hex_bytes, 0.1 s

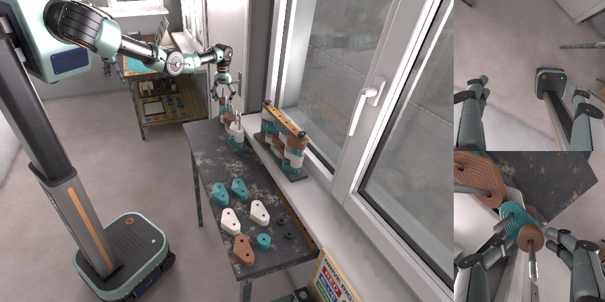R -20 644 1234, 0 100 0, -92 0 38, 53, tips 0 -35 145, 12 35 147, -12 35 146. L -621 605 1414, 0 100 0, 78 0 -62, 126, tips 0 75 145, 12 -74 147, -12 -74 147. Base. Camera 782, 0 62 78, 100 0 0

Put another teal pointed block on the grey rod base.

7FB80179C8008008008198007E280080081E7F9800822800800800800800800800000800800800800800800800800800800800800
